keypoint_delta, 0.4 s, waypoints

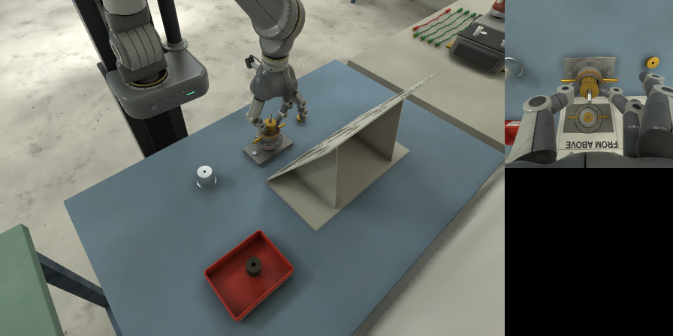R 52 520 552, 0 100 0, 82 0 57, 28, tips 0 -26 176, 30 95 176, 0 25 178, -30 95 176. Camera 631, 0 80 60, 100 -1 0

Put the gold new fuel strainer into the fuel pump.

R500501500491500494509500506t500493500i500504498m500506500r500504498
